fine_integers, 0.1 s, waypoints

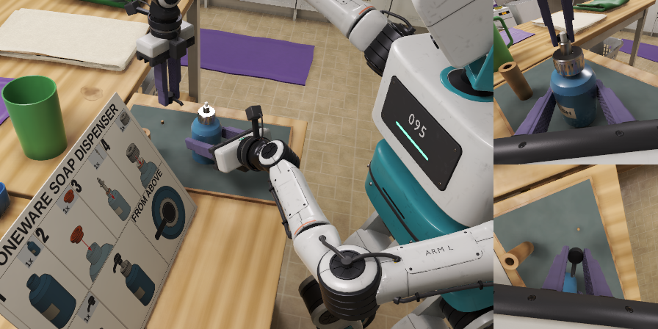R 478 -435 108, 1 -1 -100, -83 -56 0, 25. L 421 -330 59, 33 -85 -41, -93 -36 0, 67. Base. Camera 645 520 810, -26 -68 -69, -95 31 6
47850,-43549,10849,27684,-14776,119,2549,42100,-33024,5925,18324,-12574,11900,6749,0,0,0

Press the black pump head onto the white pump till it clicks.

46563,-40814,15004,25099,-18952,22,0,42150,-33111,5882,18274,-12653,11919,5737,-44,-1,-4
